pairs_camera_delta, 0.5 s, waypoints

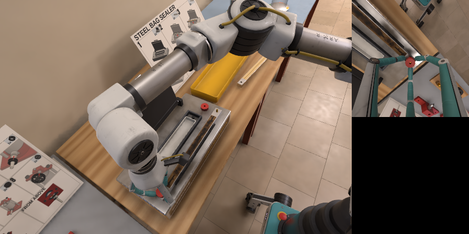R -40 209 566, 13 60 79, -33 78 -53, 31, tips 0 -23 199, 18 11 199, -19 11 199. Base. Camera 1532, -13 -59 -79

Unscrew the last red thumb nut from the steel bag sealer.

position x=+0 y=+0 z=+0 rotation rx=+0.6 ry=+3.6 rz=+4.5 grip=-10 thumb thumb_x=+0 thumb_y=+6 thumb_z=-1 index index_x=-7 index_y=-4 index_z=-1 middle middle_x=+7 middle_y=-4 middle_z=-1 | base forward=+0 left=+1 turn_left=+0.0
